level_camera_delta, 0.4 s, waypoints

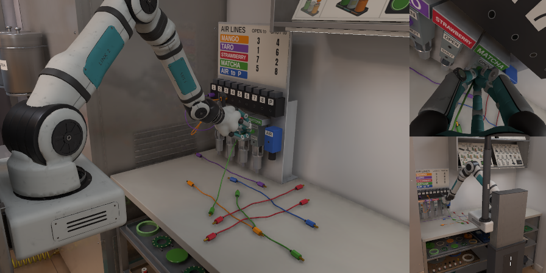R 148 397 1253, 69 48 53, 45 28 -85, 2, tips 0 -12 148, 10 -3 148, 1 3 141, -8 10 148, -13 -7 149. Base. Camera 594, 0 32 95, 100 0 0

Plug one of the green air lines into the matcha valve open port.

R508498507501500498498t500504499i493502497m508500504r508489493l510506495 B500500500
